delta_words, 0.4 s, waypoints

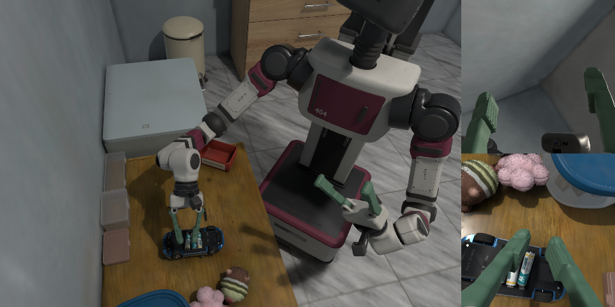R -97 797 373, 2 71 -71, -99 -8 -12, 20. L 243 526 364, -65 -73 20, 52 -62 -59, 100. Camera 909, 2 76 65, 100 -3 0

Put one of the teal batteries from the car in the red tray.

R left 2 down 50 near 1 tipaway 0 L right 0
